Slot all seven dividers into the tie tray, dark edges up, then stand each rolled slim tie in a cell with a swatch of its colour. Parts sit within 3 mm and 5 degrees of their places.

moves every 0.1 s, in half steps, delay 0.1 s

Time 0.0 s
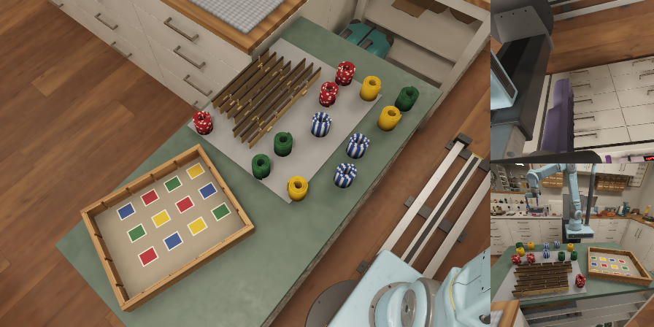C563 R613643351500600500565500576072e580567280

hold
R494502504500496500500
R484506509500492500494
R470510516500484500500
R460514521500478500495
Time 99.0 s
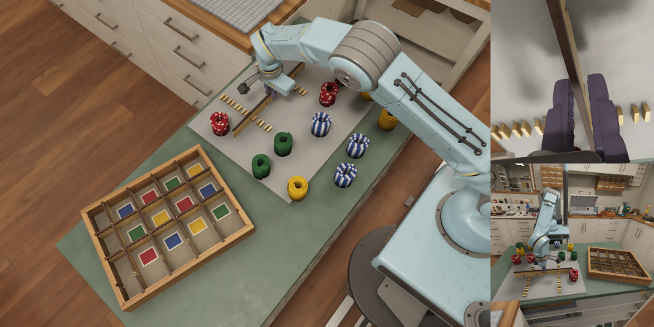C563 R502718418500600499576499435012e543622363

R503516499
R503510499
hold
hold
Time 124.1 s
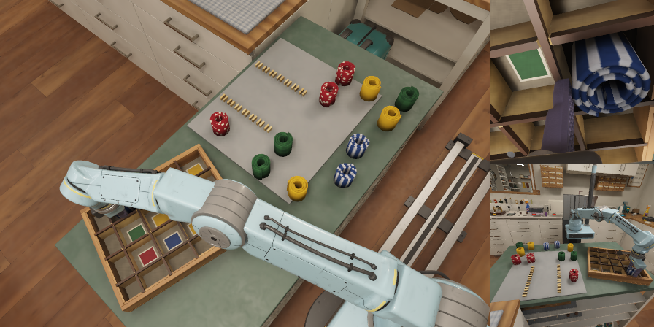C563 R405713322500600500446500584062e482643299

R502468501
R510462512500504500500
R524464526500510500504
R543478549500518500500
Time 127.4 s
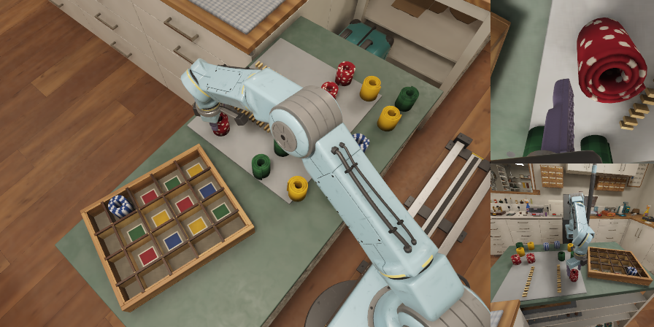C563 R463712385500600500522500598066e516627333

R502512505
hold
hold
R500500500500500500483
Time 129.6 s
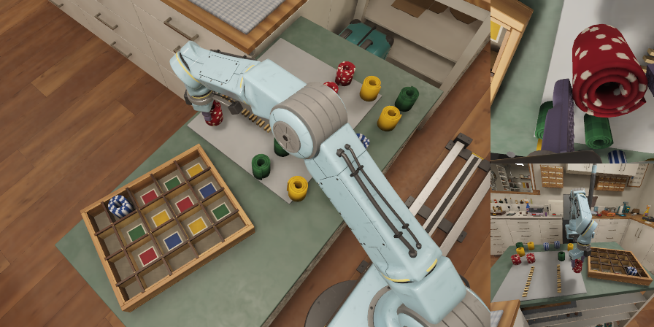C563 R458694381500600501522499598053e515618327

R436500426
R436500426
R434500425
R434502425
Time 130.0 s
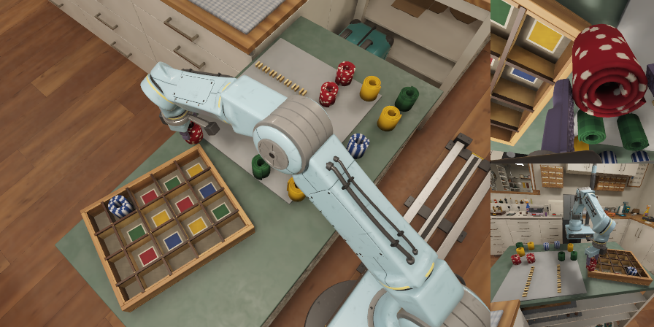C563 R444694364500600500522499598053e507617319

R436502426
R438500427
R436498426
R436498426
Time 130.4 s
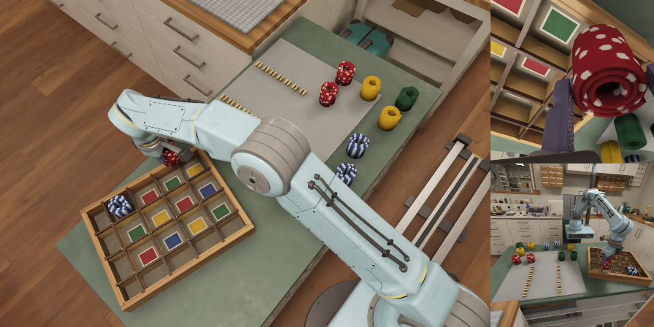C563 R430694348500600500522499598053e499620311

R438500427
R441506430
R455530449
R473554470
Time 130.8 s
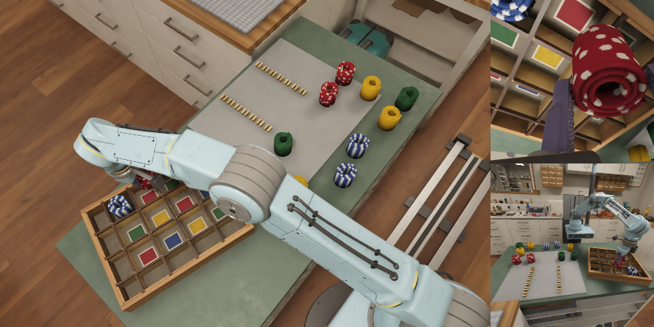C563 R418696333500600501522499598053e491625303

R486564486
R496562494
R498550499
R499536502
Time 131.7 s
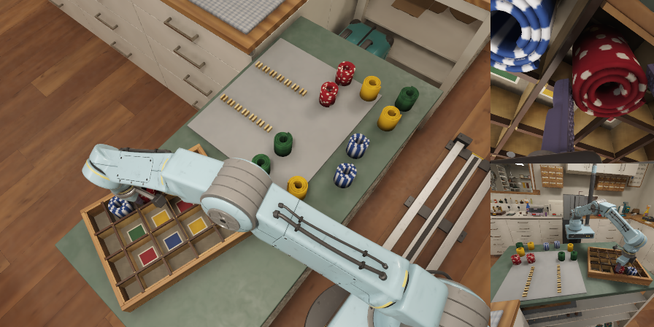C563 R416712332500600500522500598053e487633303

R499506502
R499508502
R499506502
hold
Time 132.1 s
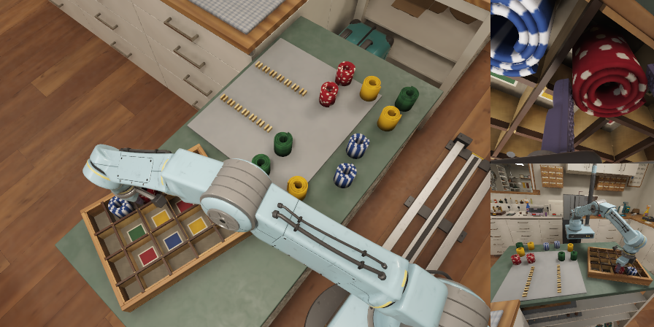C563 R416713332500600500522500598053e487634304

hold
hold
R500500500500500500515
R498500499500500500509
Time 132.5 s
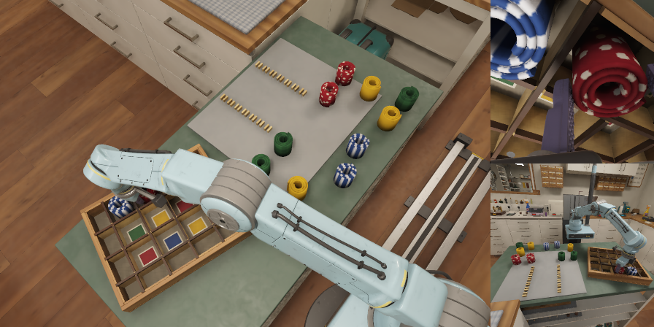C563 R416713332500600500522500598055e487635304

hold
hold
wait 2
R501496496
R500490494
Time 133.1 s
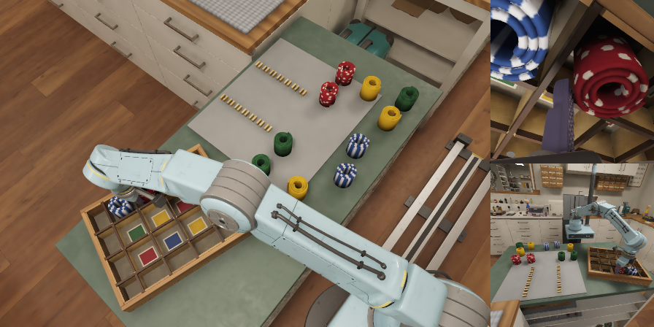C563 R416713332500600500522500598062e487634303

R500478496
R502470501
R514462503
R528460506
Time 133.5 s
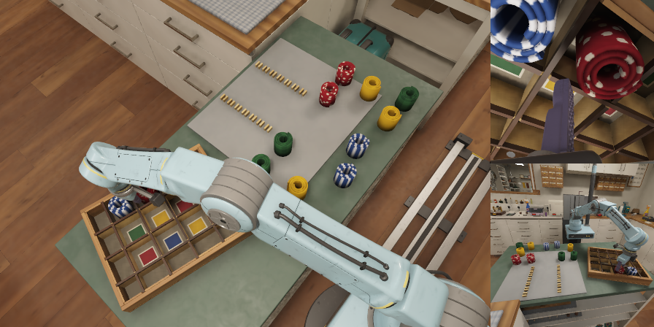C563 R417707332500600500522500598062e489630303

R555476513
R578492519500500500504
R588498521e558432527
R589498519
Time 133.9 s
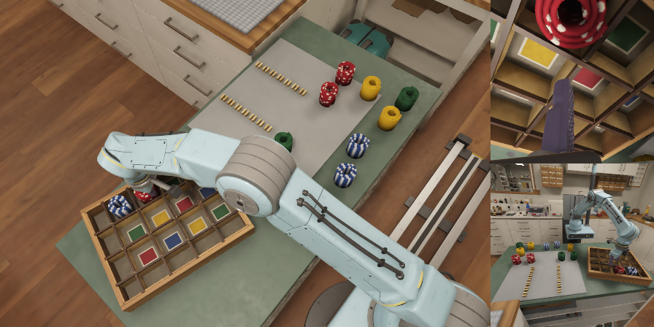C563 R432704335500600501522499598066e499615307

R589500519
R589500519
R588502521
R588502521
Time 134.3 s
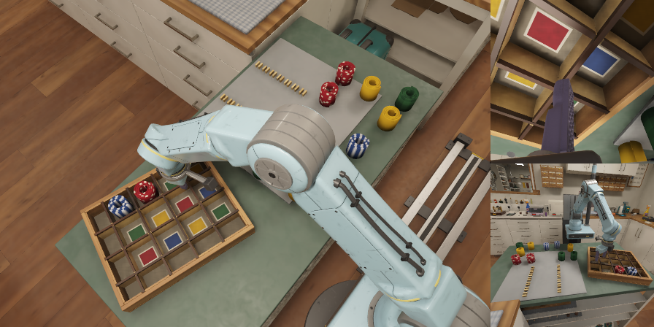C563 R452704339500600501522499598066e511604310

R589500519501500498503
R591498520
R588498521
R588500521498500499497
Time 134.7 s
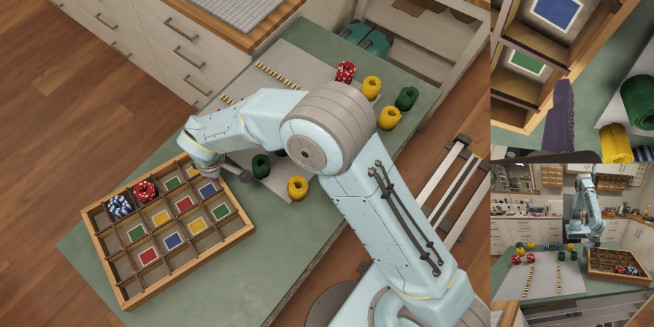C563 R471704344500600501522499598069e522597313

R589500519
R585500520
R571502516
R553508512
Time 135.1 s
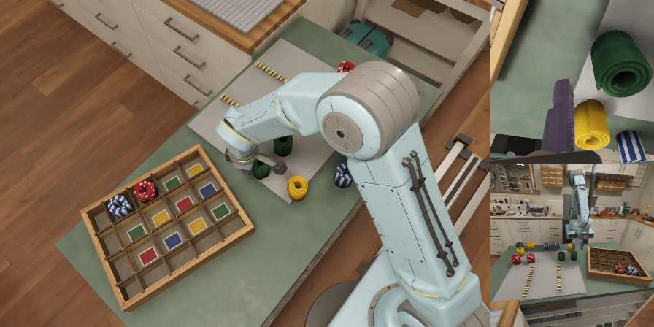C563 R490704348500600500522500598066e533592315

R531516508
R511522504
R501516503
hold
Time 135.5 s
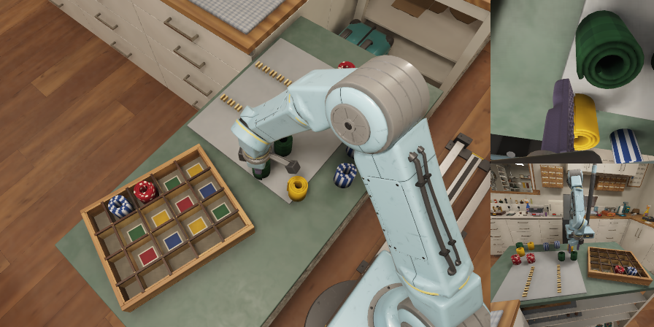C563 R494708349501600500522500598066e534593317

R500500500
hold
R500502500
R500510500
R498518499
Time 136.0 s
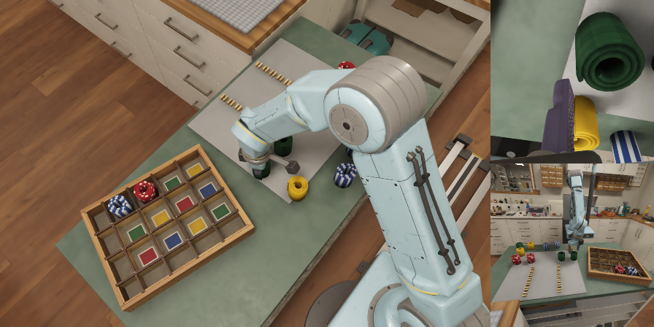C563 R494709349501600500522500598066e533593317

R499522502
R500522504
R500518504
R500512504
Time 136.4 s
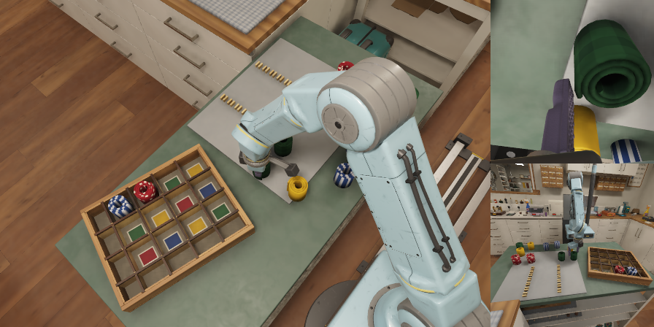C563 R494713350501600500522500598066e531596320

hold
hold
R500500500502500501483
hold
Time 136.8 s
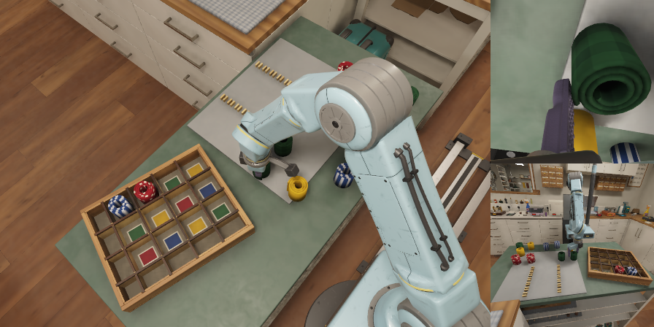C563 R494714350500600501522499598063e531597320

hold
hold
hold
R500500500500500500496
hold
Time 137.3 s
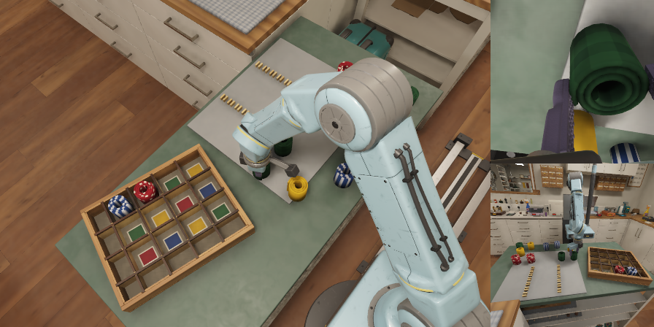C563 R494714350500600501522499598052e531597320

hold
R500484500
R500466500
R500448500
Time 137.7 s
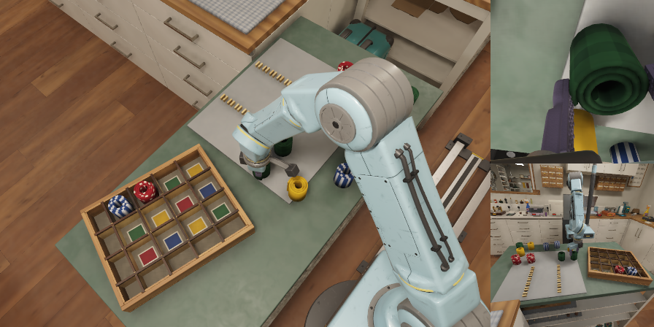C563 R494711350500600501522499598052e532595318

R498436499
R492432499
R478436496
R449460493
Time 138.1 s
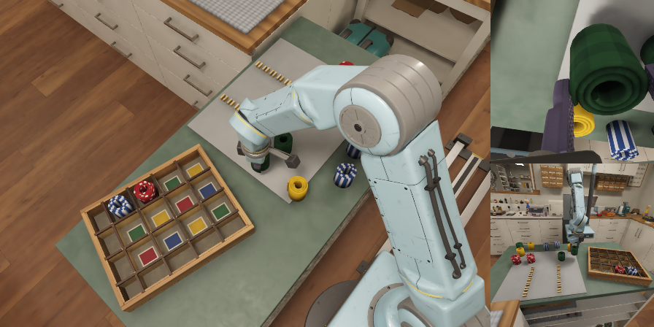C563 R492698350500600501522499598052e536588312

R426484491
R414498490
R412500490
R410500489
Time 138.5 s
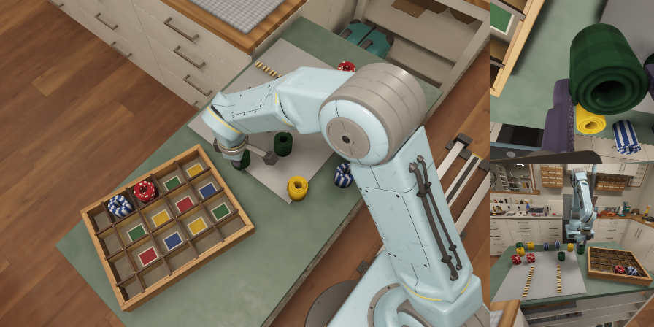C563 R476694348500600501522499598052e527593311

R412502490
R411500487
R413500488
R411500487
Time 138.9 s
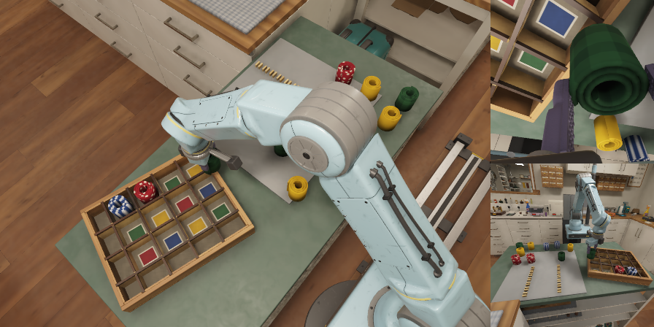C563 R456694345501600501522499598052e515601311

R411500487
R413502488
R421510489
R443534493
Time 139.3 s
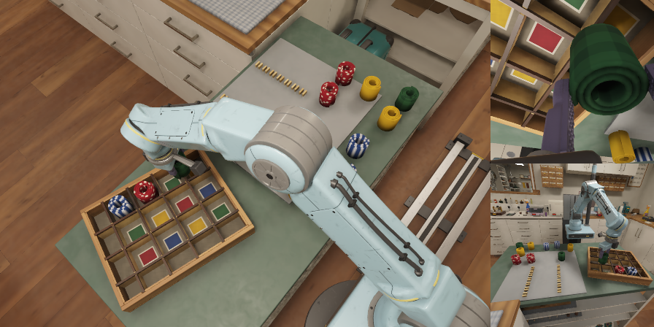C563 R437694343501600501522499598052e503612309

R467556498
R485562501
R496558500
R500546500
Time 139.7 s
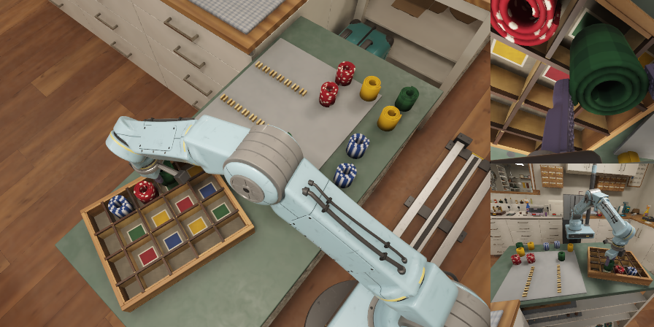C563 R430706342501600501522499598052e497622310

R502532501
R503518499
hold
hold
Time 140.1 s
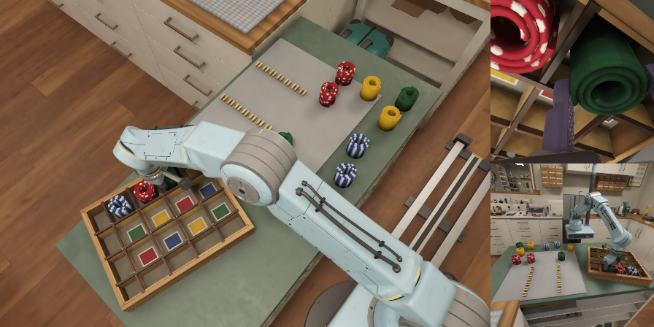C563 R431712342500600501522499598052e496623311

hold
R500502500
R500506500
R500508500
R500506500
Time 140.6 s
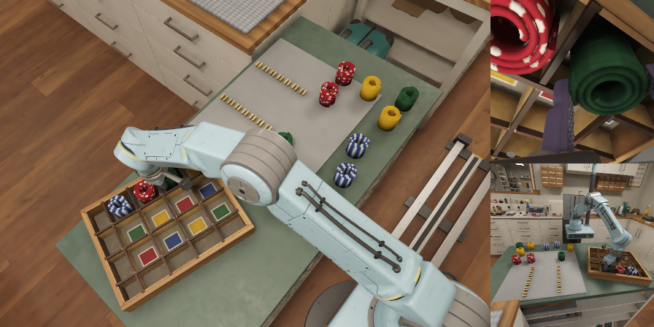C563 R431713342500600501522499598052e496624311

hold
hold
hold
R500500500500498500514
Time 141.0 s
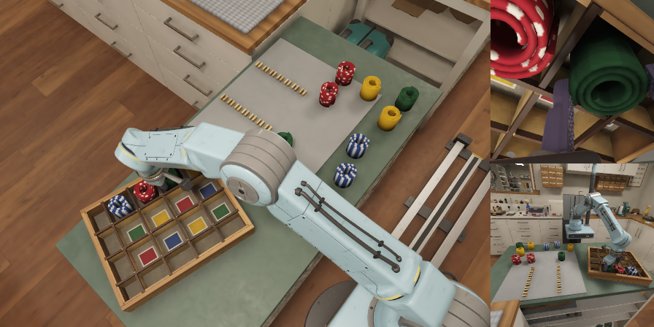C563 R431713342500600501522499598052e496624311

R500500500500498500509
hold
hold
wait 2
R500496496
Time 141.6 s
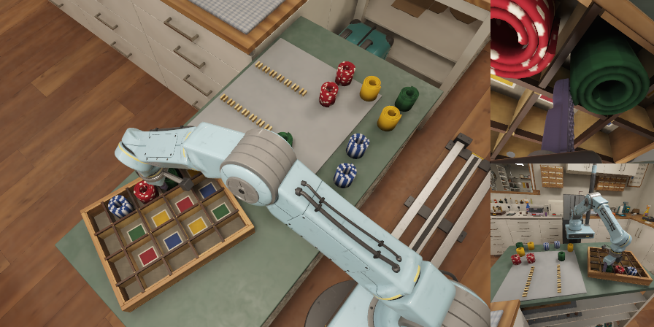C563 R431713342500600501521499598061e496624311

R498490493
R498478495
R503468499
R518460498
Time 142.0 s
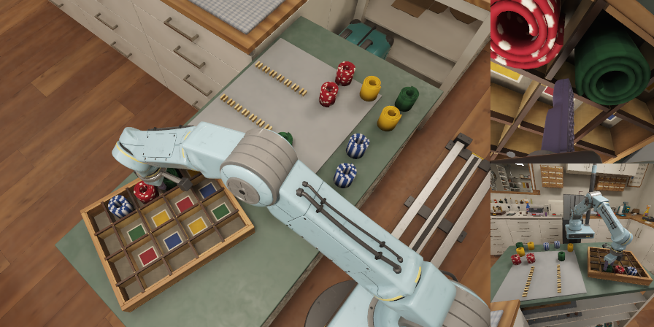C563 R431709341500600501521499598061e497621310

R536464495498502499504
R562478494
R586494493500500500500e557438507
R598498491
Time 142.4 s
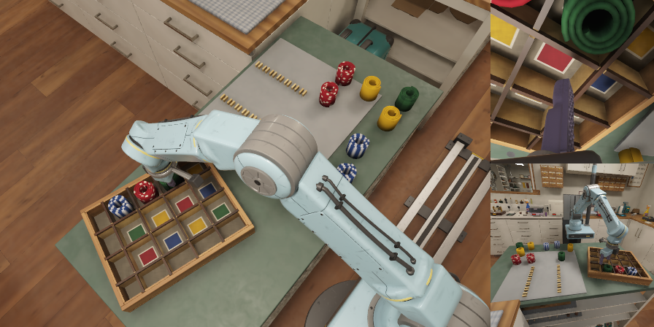C563 R444704340500600500522499598065e506609310

R598498491
R597498488
R597500488
R598500491501500498503
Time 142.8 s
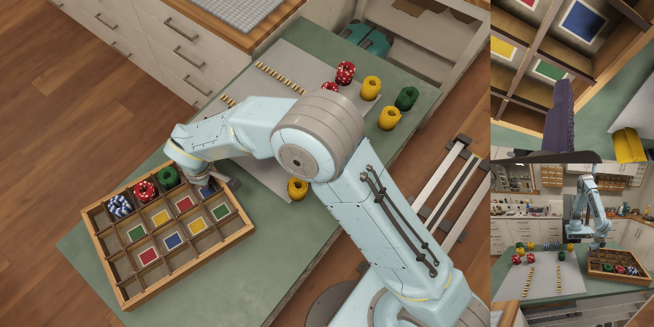C563 R466704337500600501521499598065e519597310

R598500491500500500503
R596500490500500500503
R598500491498500499497
R598500491
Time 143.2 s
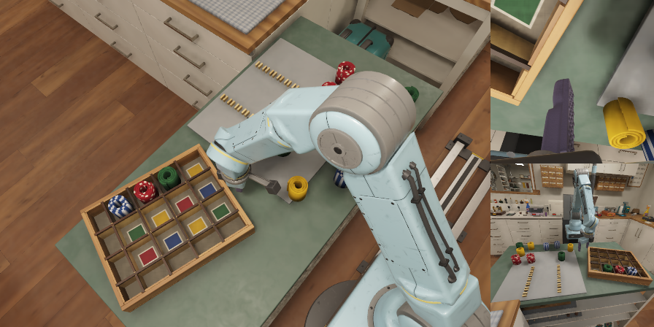C563 R487704335500600501522500598065e531589309

R598500491
R598500491501500498500
R593500491
R580502492
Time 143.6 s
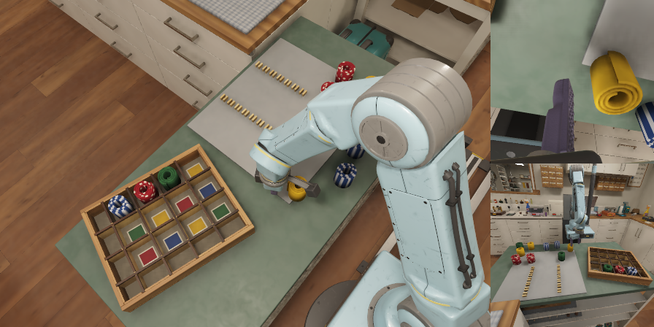C563 R509704333500600501522499598065e542583307

R560508495500500500504
R533518498
R511524498
R501516498500500500497
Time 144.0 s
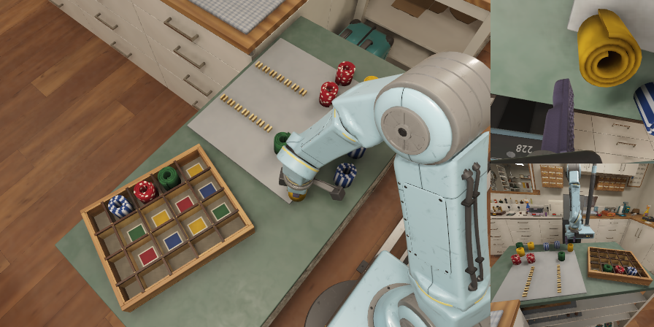C563 R517707332500600501522499598069e544583308

hold
hold
hold
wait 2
R499510502
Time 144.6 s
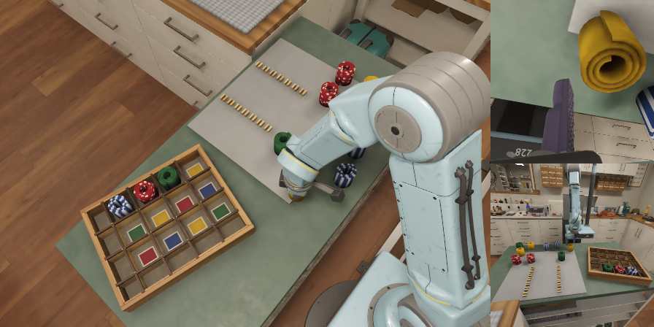C563 R517708332500600501522499598066e544583308

R501520503
R501522503
R501520503
R500516504
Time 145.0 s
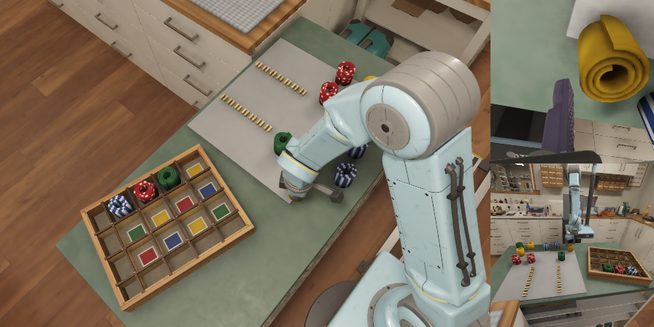C563 R517711332500600501522499598066e541586311

R500512504
hold
R499502502
R499500502500500500482
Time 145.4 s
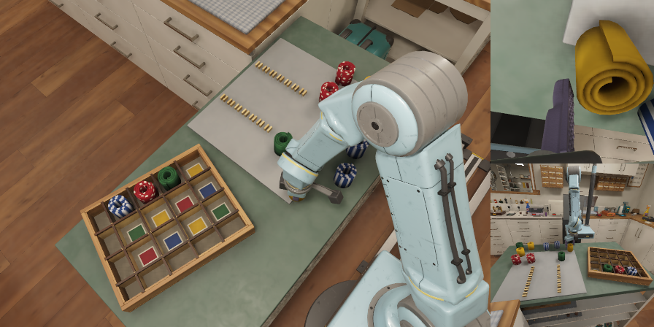C563 R517714333500600501522499598066e541587313

hold
hold
hold
hold
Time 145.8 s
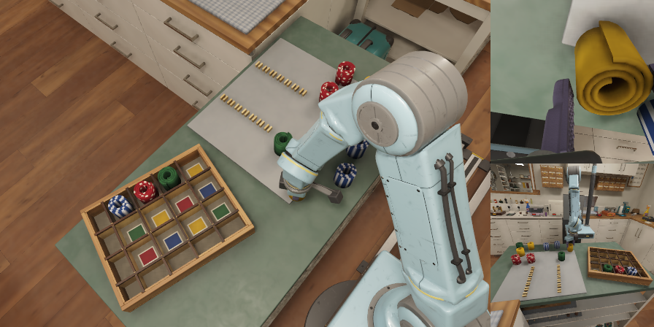C563 R517714333500600501522499598053e541587313

hold
R500500500500500500493
hold
R500500500500500500504
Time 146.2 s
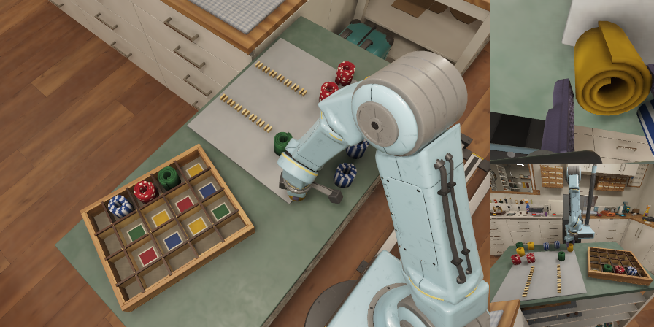C563 R517714333500600501522499598053e541587313

hold
hold
hold
hold
R500484500
